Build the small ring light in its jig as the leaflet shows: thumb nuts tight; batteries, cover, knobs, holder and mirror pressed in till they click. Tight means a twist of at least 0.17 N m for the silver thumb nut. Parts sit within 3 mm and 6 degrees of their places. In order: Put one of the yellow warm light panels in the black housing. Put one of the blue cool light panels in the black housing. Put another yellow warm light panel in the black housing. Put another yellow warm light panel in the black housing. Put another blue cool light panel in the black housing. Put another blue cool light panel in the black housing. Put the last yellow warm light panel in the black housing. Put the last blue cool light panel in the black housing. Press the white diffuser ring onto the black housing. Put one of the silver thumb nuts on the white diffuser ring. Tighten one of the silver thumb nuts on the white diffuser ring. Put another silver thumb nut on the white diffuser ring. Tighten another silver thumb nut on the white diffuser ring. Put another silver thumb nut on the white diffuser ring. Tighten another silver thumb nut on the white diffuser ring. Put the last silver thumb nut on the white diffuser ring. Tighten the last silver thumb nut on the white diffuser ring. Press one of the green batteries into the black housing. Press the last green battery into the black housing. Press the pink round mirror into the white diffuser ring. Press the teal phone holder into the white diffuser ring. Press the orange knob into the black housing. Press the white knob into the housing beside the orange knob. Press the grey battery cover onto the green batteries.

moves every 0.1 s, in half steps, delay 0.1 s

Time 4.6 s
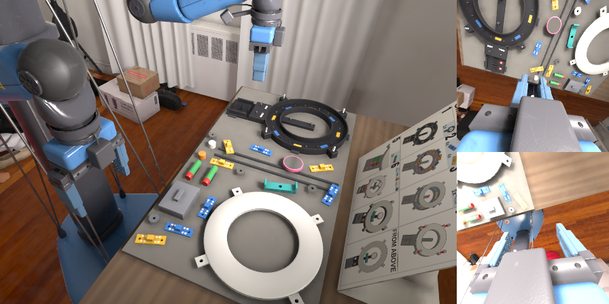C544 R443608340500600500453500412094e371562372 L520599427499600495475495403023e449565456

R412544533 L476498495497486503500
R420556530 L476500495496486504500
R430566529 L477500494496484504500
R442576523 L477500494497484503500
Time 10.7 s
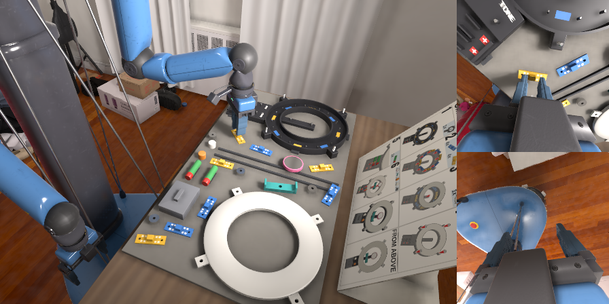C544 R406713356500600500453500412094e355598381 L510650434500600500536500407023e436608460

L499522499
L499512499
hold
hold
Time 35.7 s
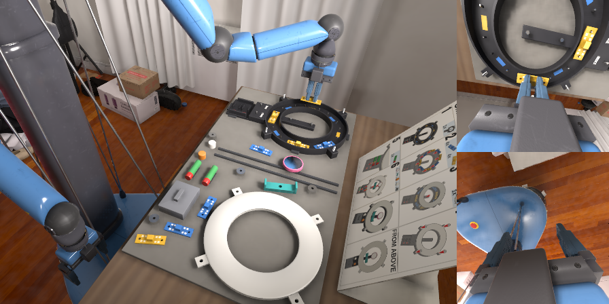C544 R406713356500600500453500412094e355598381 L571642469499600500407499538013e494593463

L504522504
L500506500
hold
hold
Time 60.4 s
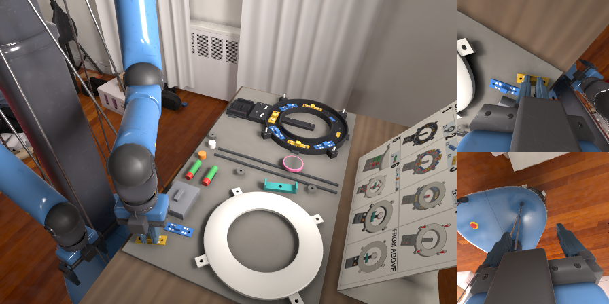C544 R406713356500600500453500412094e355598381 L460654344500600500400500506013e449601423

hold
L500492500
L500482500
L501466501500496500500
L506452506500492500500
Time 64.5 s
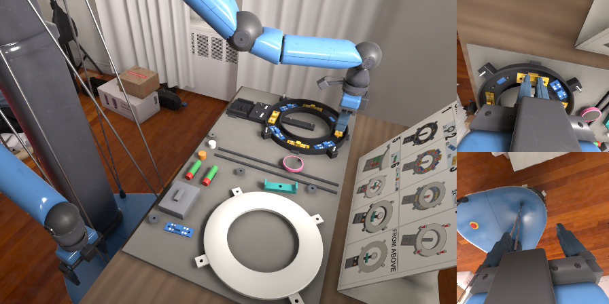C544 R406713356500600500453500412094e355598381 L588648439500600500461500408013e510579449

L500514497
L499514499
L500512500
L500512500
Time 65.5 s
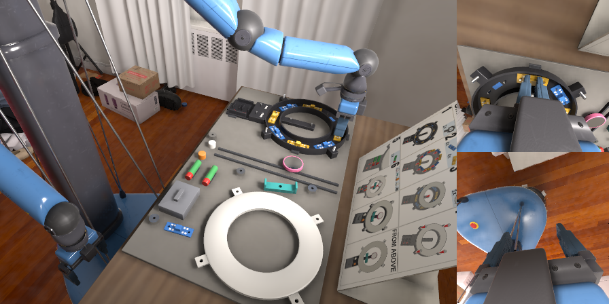C544 R406713356500600500453500412094e355598381 L589653438500600499461499408013e511579449

hold
hold
L500500500
hold
hold
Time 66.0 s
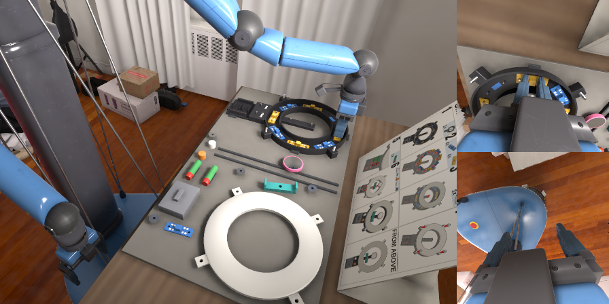C544 R406713356500600500453500412094e355598381 L588653438500600499461499408020e510579449

L500488500
L500476500
L492466494500504500500
L479462484500510500503
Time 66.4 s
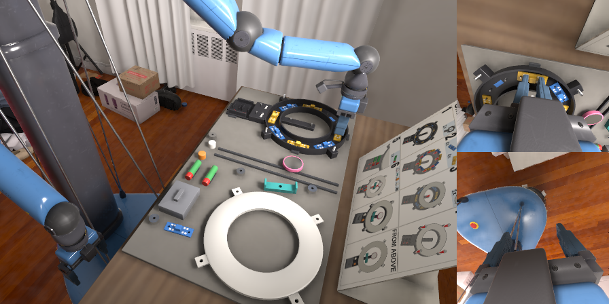C544 R406713356500600500453500412094e355598381 L588650438500600499461499408020e510579449

L455472465500518500500
L433488448501526501500
L420498438501530501500
L416500437500530500500
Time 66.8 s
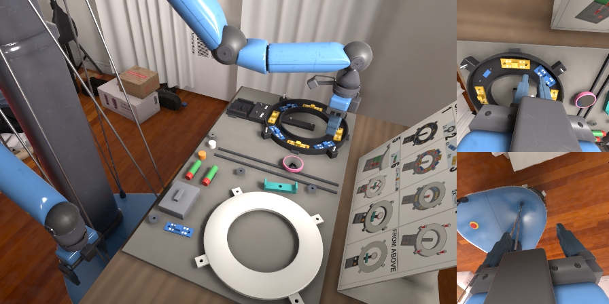C544 R406713356500600500453500412094e355598381 L577645429500600500447500415023e501588447

L415500438500530500500
L415500441500530500500
L415502438500530503500
L415504432500532503500
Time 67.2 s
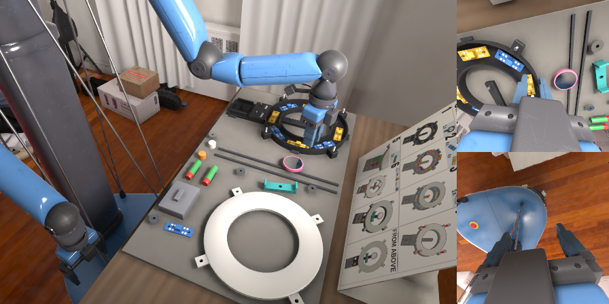C544 R406713356500600500453500412094e355598381 L558644416501600500429501429023e485597443

L416504434500532500500
L416502437500530500500
L417502435499530501500
L416502434500530503500
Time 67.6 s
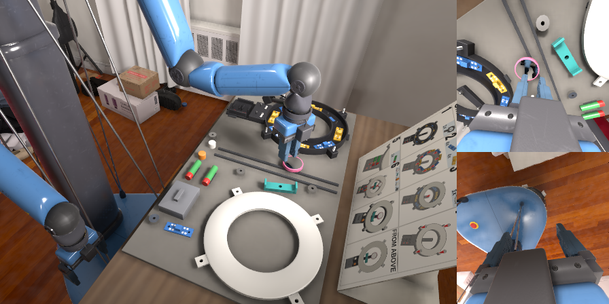C544 R406713356500600500453500412094e355598381 L540645401501600500415501448023e473602441

L415502432500530503500
L415500432500530500500
L413498434500530500500
L413496437499530501500
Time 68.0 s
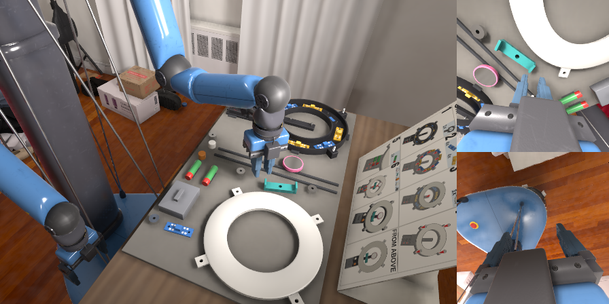C544 R406713356500600500453500412094e355598381 L521645386501600501405501469023e464604439

L413496437499530501500
L415498438499530501500
L416500437499530501500
L419502434500530500500
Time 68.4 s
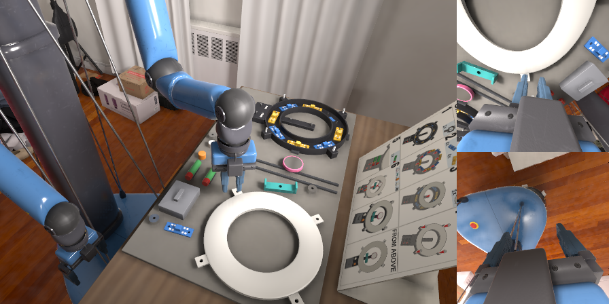C544 R406713356500600500453500412094e355598381 L504645374501600500401501489023e459605437

L420498435500530500500
L419498437499530501500
L422502439499530501500
L430508445499528501500
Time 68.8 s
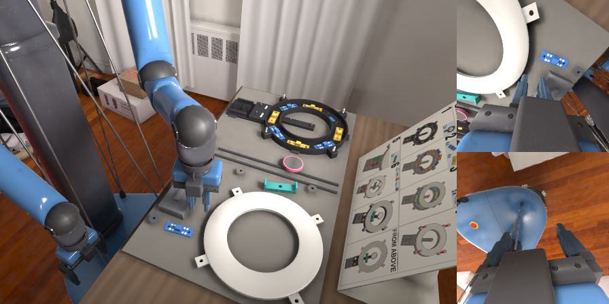C544 R406713356500600500453500412094e355598381 L486645360501600500401501512023e455604431

L450518462501520501500
L471522478500512500500
L487516493499506501500
hold
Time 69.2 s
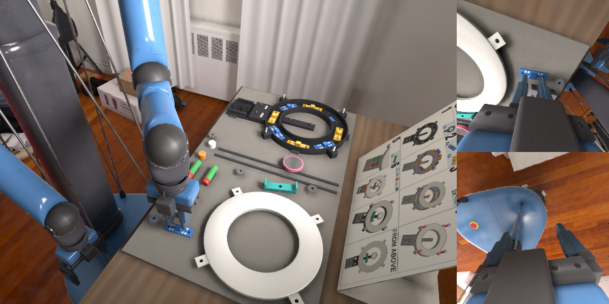C544 R406713356500600500453500412094e355598381 L474649351501600501404501529023e453603426

hold
hold
L500510500
L500522500
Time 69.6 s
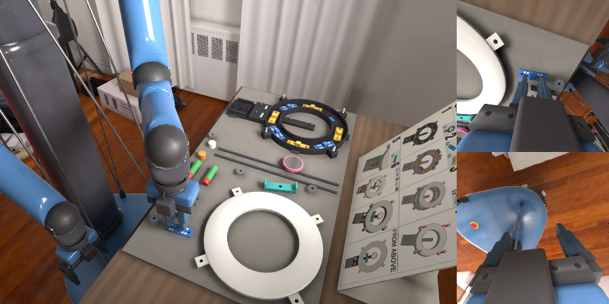C544 R406713356500600500453500412094e355598381 L474649351500600500404500529023e452603427

L501524501
L501520501
L500510500
hold
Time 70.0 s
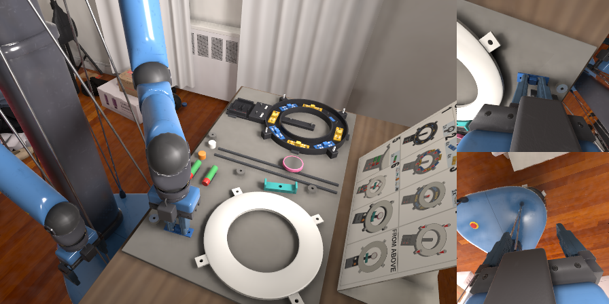C544 R406713356500600500453500412094e355598381 L474654351500600500404500529023e452603427

hold
L500500500500498500477
hold
L500500500500500500500
hold
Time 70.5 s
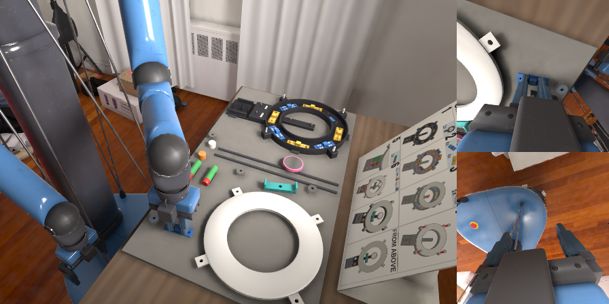C544 R406713356500600500453500412094e355598381 L474654351500600500404500528023e452603427

hold
hold
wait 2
L500492500
L500480500
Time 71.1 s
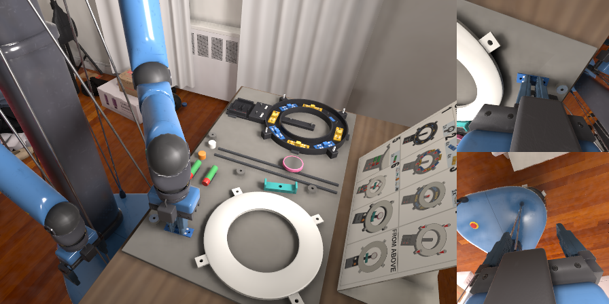C544 R406713356500600500453500412094e355598381 L474654351500600500404500528013e452603427

L501464501500498500500
L506452506500492500500
L521450519500482500500
L540456536500472500500
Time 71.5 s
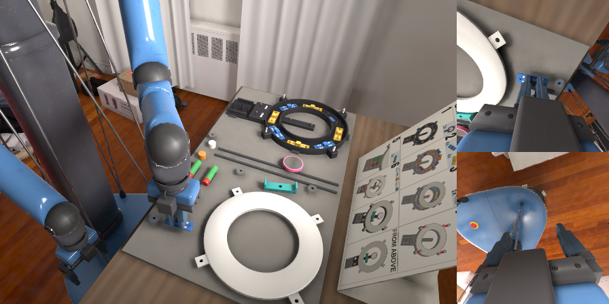C544 R406713356500600500453500412094e355598381 L475648351500600500404500527013e453603427

L556476552501466501500
L566492562503464500500
L570498566501462499500
L568500567501462499500
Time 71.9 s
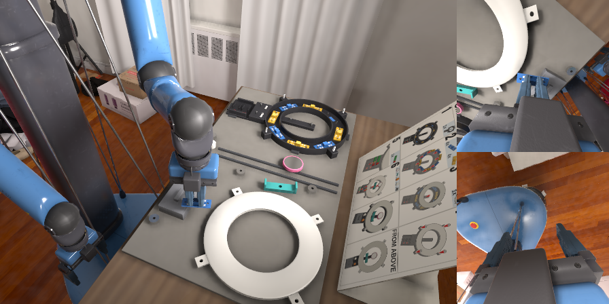C544 R406713356500600500453500412094e355598381 L484641360499600500400499505013e455604432

L568500567500462500500
L570500566500462500500
L570500563500462497500
L570500563500462497500
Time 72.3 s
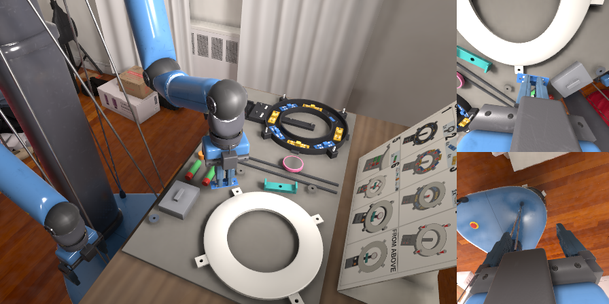C544 R406713356500600500453500412094e355598381 L501641377499600500404499472013e457606439

L570500566501464499500
L570500566503464500500
L570500566501462501500
L568498565500462500500
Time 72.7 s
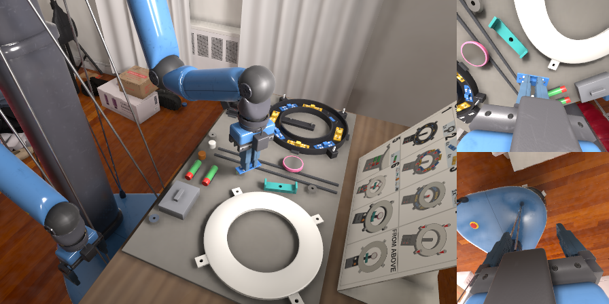C544 R406713356500600500453500412094e355598381 L515641389500600500414500450013e460606443

L568496565501462499500
L570496563501462499500
L571498562501462499500
L571500562501464499500
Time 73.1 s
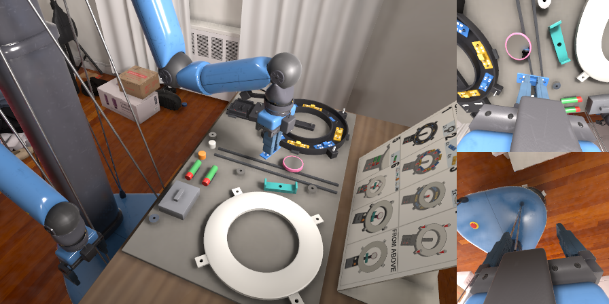C544 R406713356500600500453500412094e355598381 L532640406499600500435499424013e466605444

L571498565501464499500
L570498566500462500500
L571500565500462500500
L571500565501462499500
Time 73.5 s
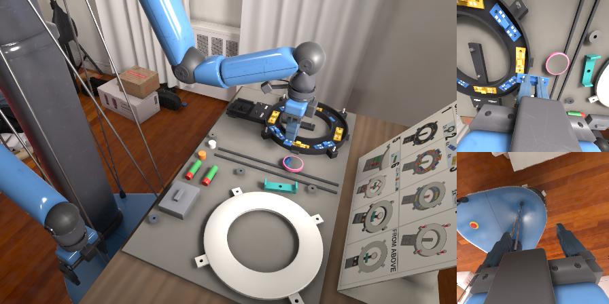C544 R406713356500600500453500412094e355598381 L548640420499600500459500409013e476602446

L570500566501462499500
L568498567500462497500
L568496567500464497500
L570496566501464499500
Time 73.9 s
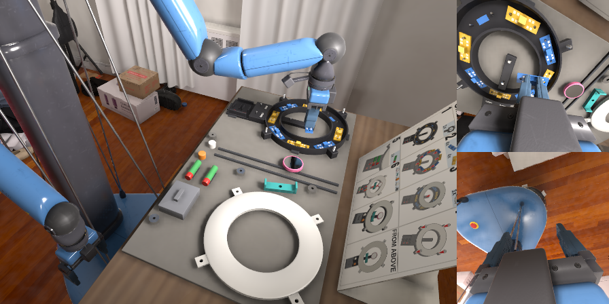C544 R406713356500600500453500412094e355598381 L564640435499600500488500401013e487597449

L571498565500462500500
L571502565500462500500
L568512562501464499500
L561522555501464499500
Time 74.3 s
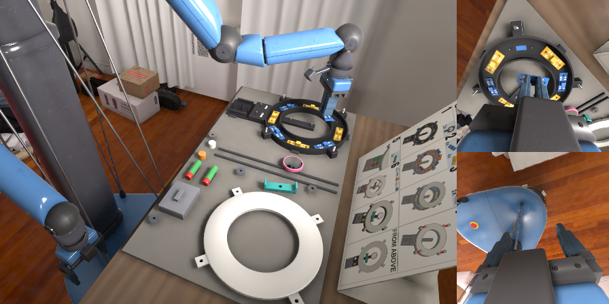C544 R406713356500600500453500412094e355598381 L579641450499600500516500401013e500589454

L540530536501472499500
L518532516500482497500
L506522503500492497500
hold
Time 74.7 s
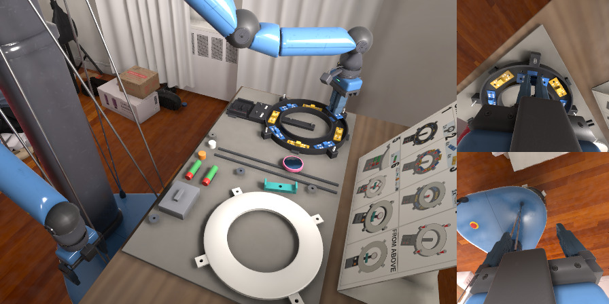C544 R406713356500600500453500412094e355598381 L589647458499600500537500407013e509581458

L499500499500500500500
hold
hold
L500508500499500501500
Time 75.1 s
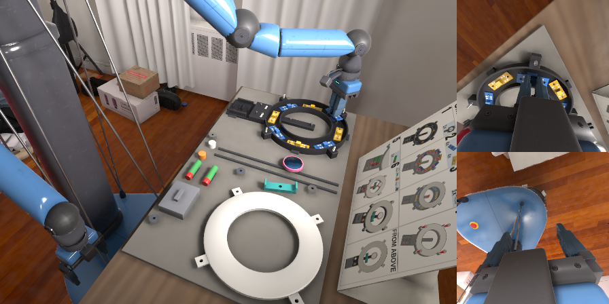C544 R406713356500600500453500412094e355598381 L589648458500600500538500408013e509581458

L500516500
L501516501499498501500
L501514501
L501514501500500500500
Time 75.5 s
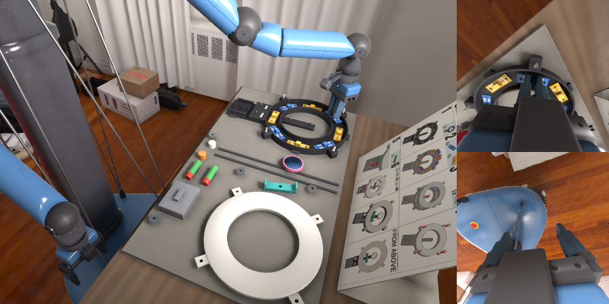C544 R406713356500600500453500412094e355598381 L589650458499600499539500408013e510580458

L499520501
hold
hold
L497510500
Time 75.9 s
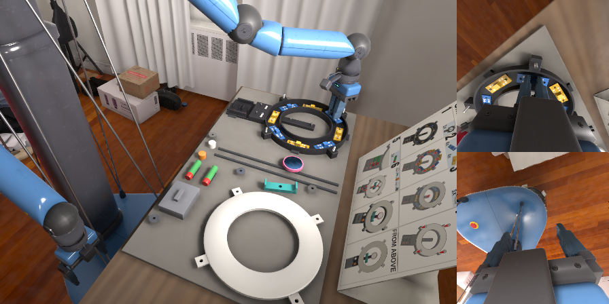C544 R406713356500600500453500412094e355598381 L589650458499600499539500408013e511579458

L497500500
L497496500
hold
L499502501
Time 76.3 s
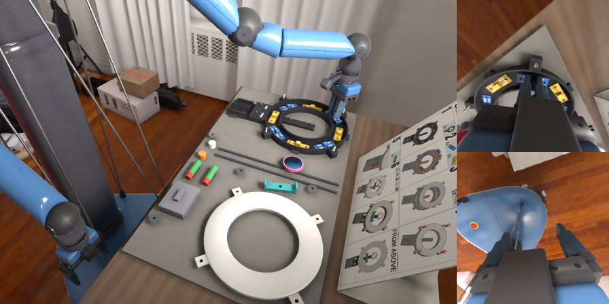C544 R406713356500600500453500412094e355598381 L589650458499600499539500408013e510580458

L500510500
L500514500
L500514500
hold
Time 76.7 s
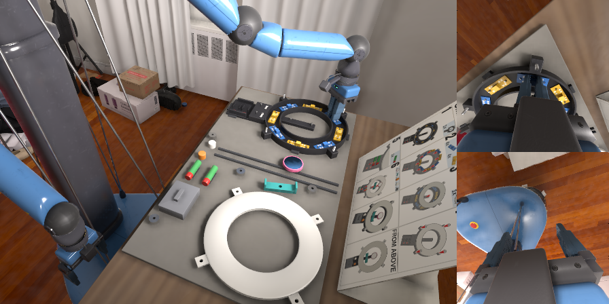C544 R406713356500600500453500412094e355598381 L589653458499600499539500408013e511579458

hold
L499504499500500500514
L499504499500500500507
hold
hold
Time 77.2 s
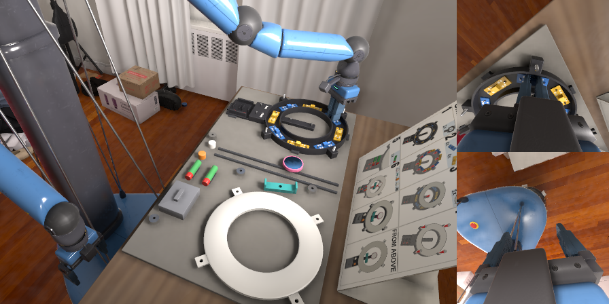C544 R406713356500600500453500412094e355598381 L589653458499600500539500408013e511579458

hold
hold
hold
hold
L501488501
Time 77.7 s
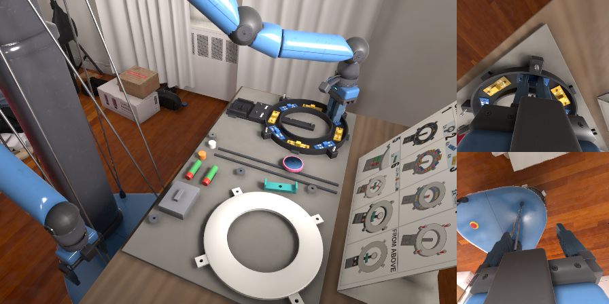C544 R406713356500600500453500412094e355598381 L589653458499600500539500408020e511579458

L501476501
L499462499500502500500
L494454491500504500540
L483460469500512500540
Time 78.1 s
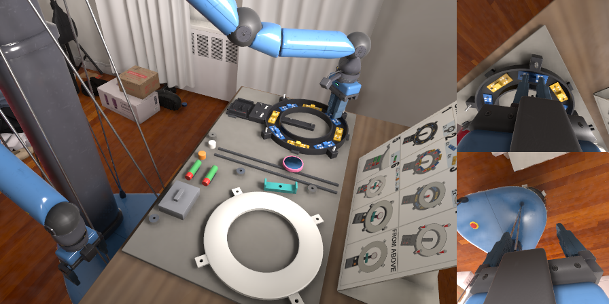C544 R406713356500600500453500412094e355598381 L589648458499600499538500407020e510580458

L467476443500520500540
L454488422500524500539
L448494409500526500500
L448498406501528501500
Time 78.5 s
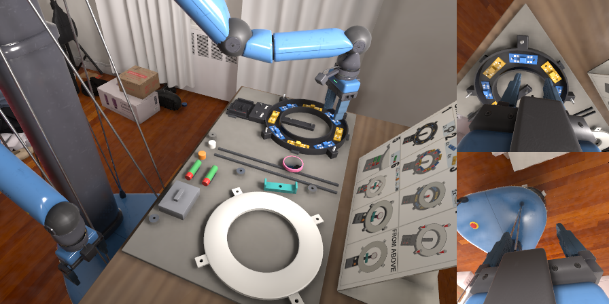C544 R406713356500600500453500412094e355598381 L582642447500600500526500403055e503587453

L449500407501528501500
L448500409499528501500
L445502412499528501500
L443500410500528500500
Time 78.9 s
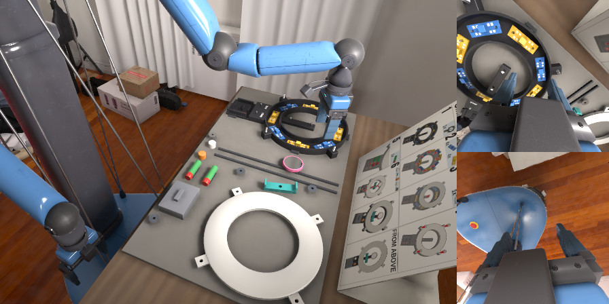C544 R406713356500600500453500412094e355598381 L571642426499600500504500400066e494592445

L446498407500528500500
L449500407499528501500
L450500409499528501500
L448500409500528500500
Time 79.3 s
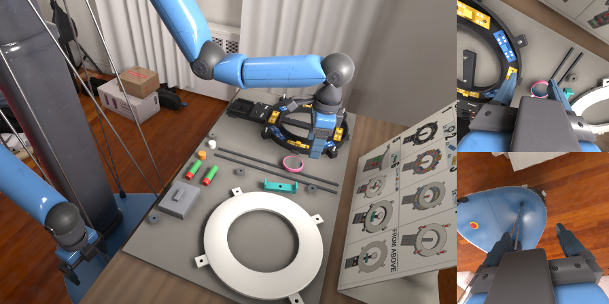C544 R406713356500600500453500412094e355598381 L559642406499600500483500402066e487595438

L445500406500528500500
L445500406499528501500
L448500406497528500500
L450504409499528499500
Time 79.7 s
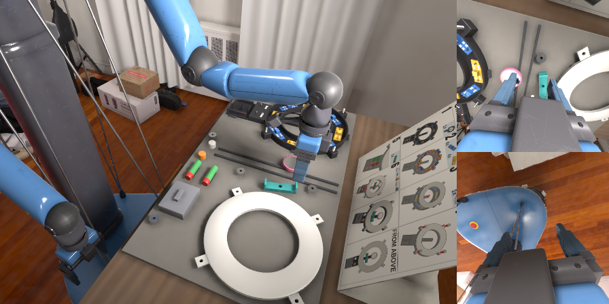C544 R406713356500600500453500412094e355598381 L547642385499600501462501408066e483595430

L456508417500526500500
L470516440499520501500
L482522464499512501500
L493514484
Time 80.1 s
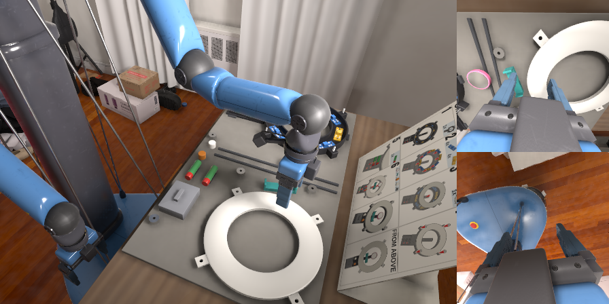C544 R406713356500600500453500412094e355598381 L538644368500600501445500417066e480593423

hold
hold
hold
hold
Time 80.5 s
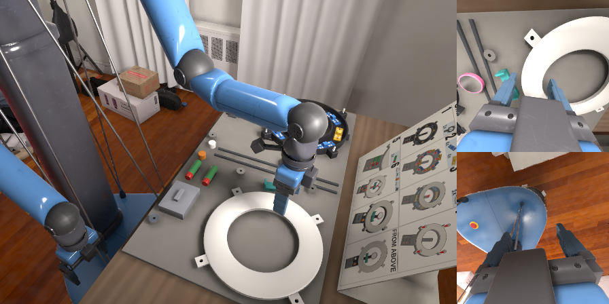C544 R406713356500600500453500412094e355598381 L537646366500600500443500418066e480593422

L501516501
L501532501
L500536503
L500530500
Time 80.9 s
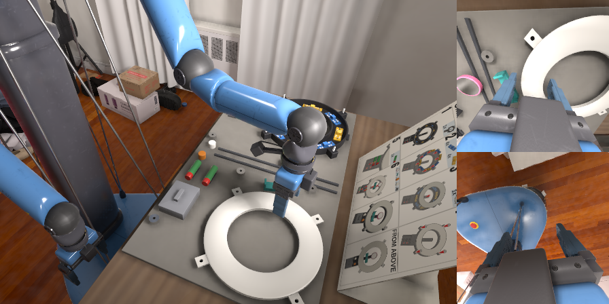C544 R406713356500600500453500412094e355598381 L537649366499600500443500418066e480593422

L500516500
L500504500
hold
L500500500500500500460
L500500500500500500460
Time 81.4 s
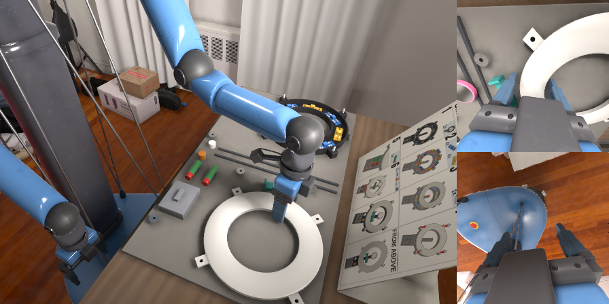C544 R406713356500600500453500412094e355598381 L537654366500600500443500418066e480593422

L500498500500500500460
hold
L499500501500500500460
L500500500500500500490
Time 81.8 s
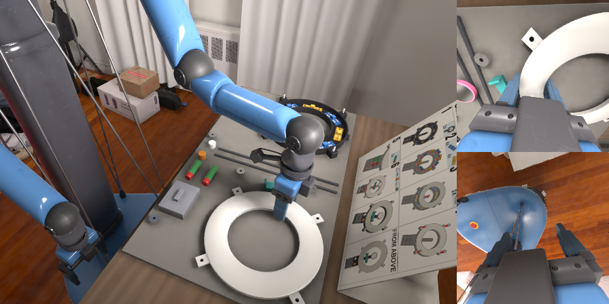C544 R406713356500600500453500412094e355598381 L537654366499600500443500418051e480593422

L500500500500500500490
L500500500500500500490
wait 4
L500492500
L499480499
L499464499
L501452504
